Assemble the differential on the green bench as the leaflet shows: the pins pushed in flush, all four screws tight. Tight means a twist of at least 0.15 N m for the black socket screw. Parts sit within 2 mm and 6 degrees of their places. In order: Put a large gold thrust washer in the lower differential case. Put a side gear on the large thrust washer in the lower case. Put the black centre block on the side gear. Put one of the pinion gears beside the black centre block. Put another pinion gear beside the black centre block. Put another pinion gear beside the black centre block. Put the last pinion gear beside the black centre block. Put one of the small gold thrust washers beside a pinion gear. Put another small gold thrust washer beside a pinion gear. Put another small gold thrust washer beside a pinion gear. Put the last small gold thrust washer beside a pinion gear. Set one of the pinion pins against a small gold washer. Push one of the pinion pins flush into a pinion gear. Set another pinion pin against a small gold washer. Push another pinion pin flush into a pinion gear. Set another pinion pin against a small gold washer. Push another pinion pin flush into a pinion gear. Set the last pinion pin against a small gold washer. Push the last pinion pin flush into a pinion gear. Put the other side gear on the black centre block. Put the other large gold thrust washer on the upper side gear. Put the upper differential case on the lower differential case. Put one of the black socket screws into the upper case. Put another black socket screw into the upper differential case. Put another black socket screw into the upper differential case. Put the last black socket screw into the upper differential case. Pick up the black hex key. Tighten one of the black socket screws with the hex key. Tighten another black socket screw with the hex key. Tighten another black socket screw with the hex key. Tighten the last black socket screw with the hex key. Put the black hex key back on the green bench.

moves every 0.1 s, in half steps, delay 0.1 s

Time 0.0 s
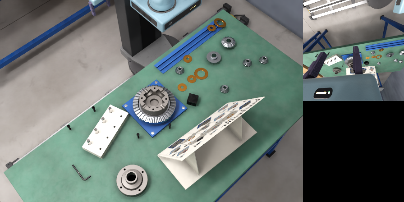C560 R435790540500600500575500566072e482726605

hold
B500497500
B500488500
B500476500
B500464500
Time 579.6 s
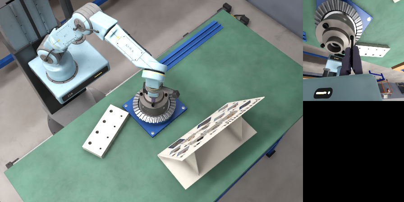C560 R486817430495600498484497401005e426747481

R502506500500518500500
R502506500500518500500
R500504500500518500500
R500506502500518500500
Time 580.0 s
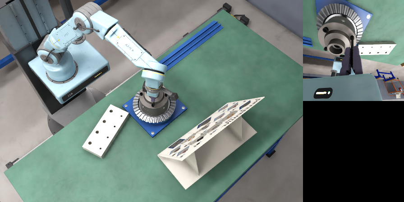C560 R486817430495600499470497405005e427747481

R500506502500520500500
R500504502500516500500
hold
R502502500
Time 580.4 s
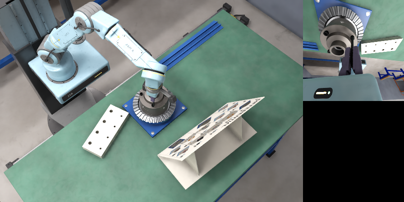C560 R486817431495600499459497409005e427747482

hold
R500500500
hold
hold
hold
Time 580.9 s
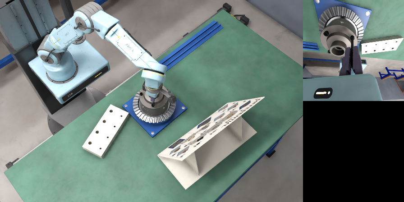C560 R486817430495600499459497409005e427747482

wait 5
R500504500
hold
R500506500
R498508500500496500500
R498506500500488500500
R500506498502484502500
R500506498502482502500
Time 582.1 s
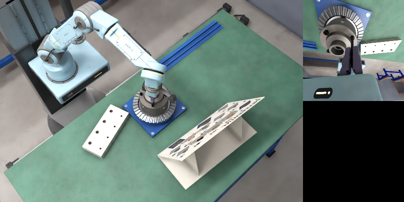C560 R486817430495600499466498406005e427747482

R500506500500480502500
R498506500498482500500
R498506498500482500500
R500506498502482502500
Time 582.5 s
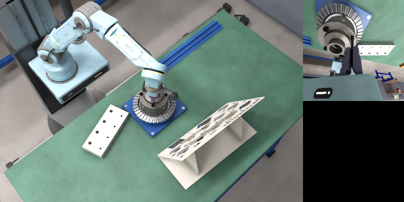C560 R486817431496600498479497402005e426746481

R500506498500482502500
R500506498500482502500
R500506498500480500500
R500506498500480500500
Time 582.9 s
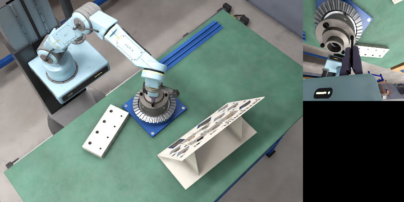C560 R486817430496600498493498400005e426746481

R498506500498486500500
R500504500500494502500
R500504500500498502500
hold
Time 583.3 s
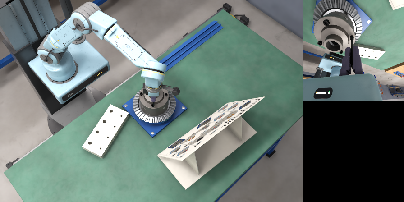C560 R486817430495600497500497400005e426746481

R498500500
hold
R496500500
hold
R498500498
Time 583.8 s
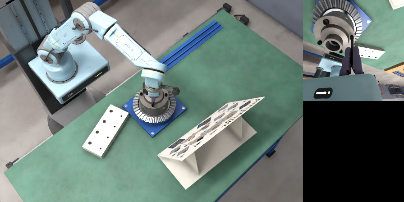C560 R485817431495600497500497400005e425746481

hold
hold
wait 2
R500502502
R500504502
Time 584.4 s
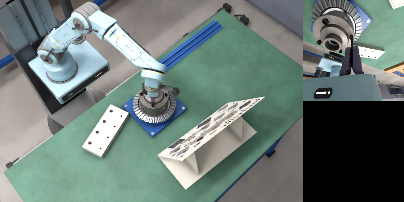C560 R485817430496600497500497400005e425746481

R500506502
R500506500500504500500
R500506500502512500500
R500506500502516500500
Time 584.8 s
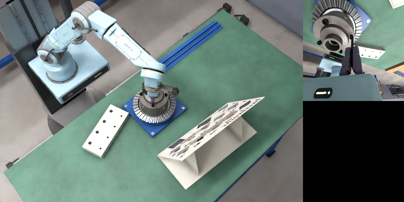C560 R485817430496600497496497400005e426746481

R500506500500518500500
R502506500500518502500
R502506500500518502500
R500506500500518500500
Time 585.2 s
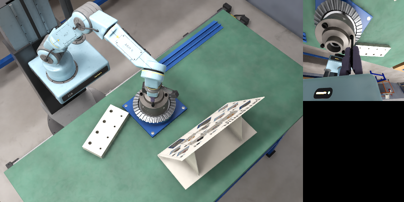C560 R485817430495600498484497401005e426746481

R498506500500520498500
R500506500500520500500
R502506500500518502500
R500506502500518500500
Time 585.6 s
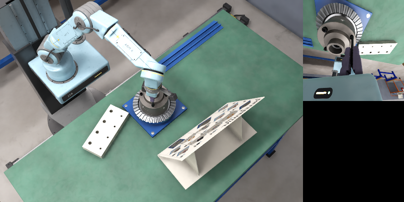C560 R485817430494600499469497405005e427747482

R502506502500518500500
R500506502500514500500
R500504500
R500504500502502500500
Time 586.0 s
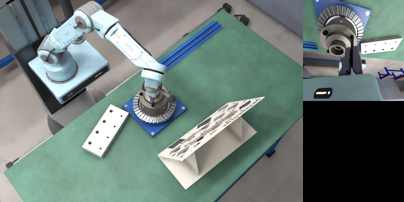C560 R485817431495600499460497409005e427747483

R500502500
hold
R502500500
R502500502
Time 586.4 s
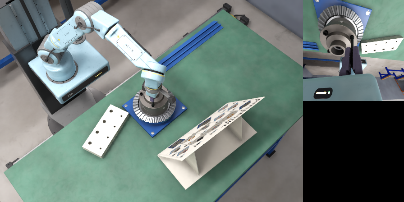C560 R485817431495600500459497409005e428747482

hold
R500500502
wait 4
R500502500
R500504500
R500506500
R500506500500496500500
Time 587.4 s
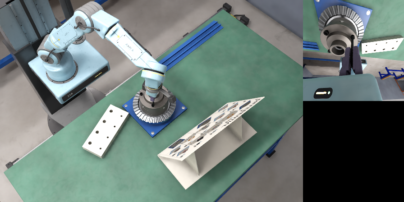C560 R485817431495600500459497409005e428747483

R500506500500490500500
R500506498500484500500
R500506498500482500500
R500506500500482500500
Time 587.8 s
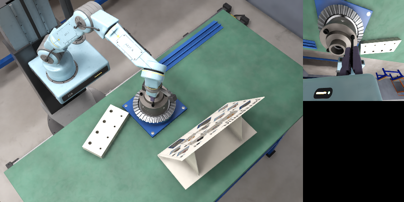C560 R485817431495600499468498405005e427747482

R500506500500480502500
R500506500500480502500
R500506500500482502500
R500506500500482500500
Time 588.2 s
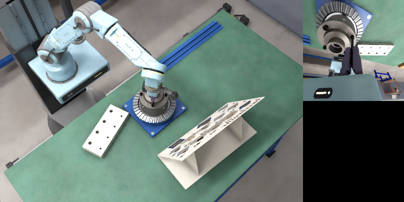C560 R485817431495600498481497402005e427746482

R500506500500482500500
R500506500500482500500
R500506500500480502500
R500506500500486502500
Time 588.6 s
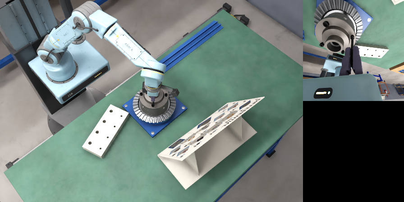C560 R485817431496600497493497400005e426746482

hold
R498504500500498500500
R500504500
R502500500
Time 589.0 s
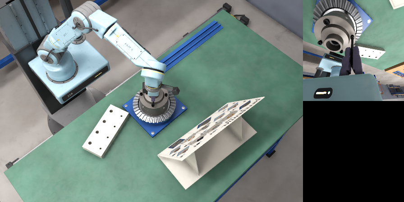C560 R485817431496600497500497400005e426746482

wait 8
R500502500
R500504500
R500506500
R500508498502504500500
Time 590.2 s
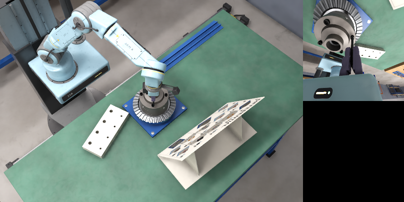C560 R486817431496600497500497400005e426746482

R500506498502512500500
R502506500500516502500
R502506502498518502500
R500506500500518500500
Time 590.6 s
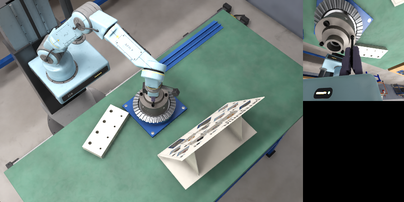C560 R486817431495600498491497400005e427747482

R500506500500518500500
R500506500500520500500
R500506500500518500500
R500506502500518500500
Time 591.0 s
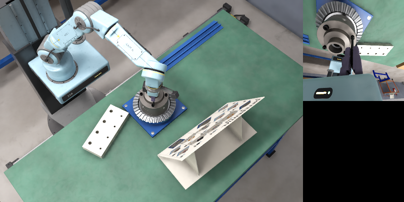C560 R486817431495600498477497403005e427747482

R500506502500518500500
R500506502500518500500
R500506500502520502500
R500506500502516502500
